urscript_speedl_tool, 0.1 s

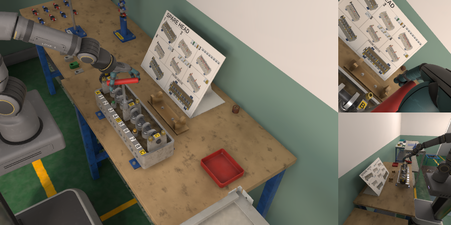R -147 835 954, 0 100 -1, 87 0 50, 81, tips 10 -9 103, 18 87 105, 5 90 105. Base. Camera 1101, 1 72 70, 100 -2 0

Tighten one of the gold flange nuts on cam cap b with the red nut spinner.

speedl(in_tool([-0.002, 0.001, 0.008, 0.01, 0.03, 0.80]), a=5)
rq_move(0)
set_thumb([0.000, 0.000, 0.000])
set_index([0.000, 0.000, 0.000])
set_middle([-0.003, -0.014, 0.010])
set_base([0.000, 0.000, 0.00])
